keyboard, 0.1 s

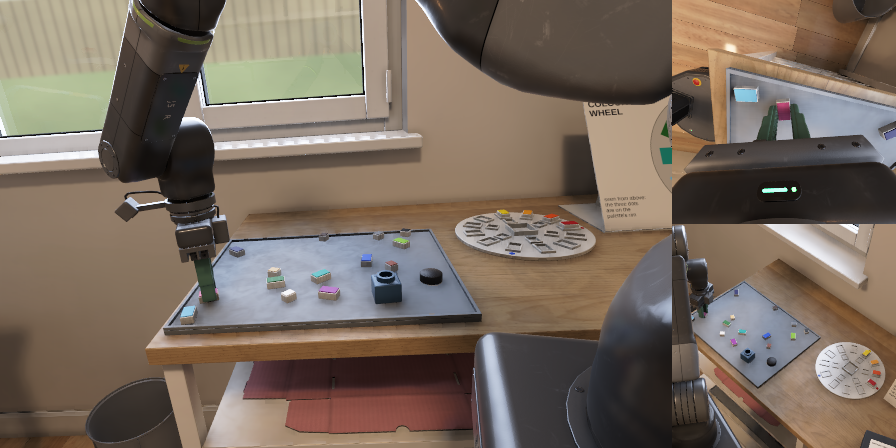R -221 286 555, 1 100 0, -29 0 96, 18. Base. Camera 312, -2 32 95, 100 7 0

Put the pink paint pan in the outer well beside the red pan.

> d1 r8 x5
